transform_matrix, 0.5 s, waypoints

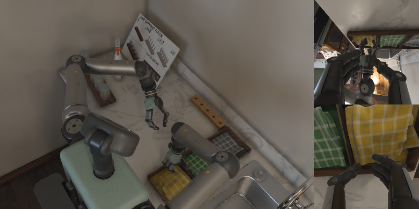R 452 54 963, 1 -1 -100, -100 0 -1, 27, tips 0 -23 145, 23 22 146, 0 21 146, -23 22 147. L 465 213 1109, -14 -73 -66, 98 -18 -1, 30, tips 0 25 145, 23 -23 147, 0 -23 146, -23 -23 146. Base. Camera -139 -445 2320, 42 49 -76, 81 -58 8
right matrix: 0.000 -1.000 0.006 0.452 -1.000 0.000 -0.007 0.054 0.007 -0.006 -1.000 0.963; gripper: 0.027; thumb: 0.000 -0.023 0.145; index: 0.023 0.022 0.146; middle: 0.000 0.021 0.146; ring: -0.023 0.022 0.147
left matrix: 0.109 0.984 -0.142 0.465 0.656 -0.178 -0.734 0.213 -0.747 -0.013 -0.665 1.109; gripper: 0.030; thumb: 0.000 0.025 0.145; index: 0.023 -0.023 0.147; middle: 0.000 -0.023 0.146; ring: -0.023 -0.023 0.146
base: 0.000 0.000 0.000

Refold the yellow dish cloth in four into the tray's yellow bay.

right matrix: 0.000 -1.000 0.006 0.457 -1.000 0.000 -0.007 0.052 0.007 -0.006 -1.000 0.933; gripper: 0.028; thumb: 0.000 -0.024 0.145; middle: 0.000 0.022 0.146; ring: -0.023 0.023 0.147
left matrix: 0.109 0.984 -0.142 0.465 0.656 -0.178 -0.733 0.213 -0.747 -0.013 -0.665 1.109; middle: 0.000 -0.023 0.147
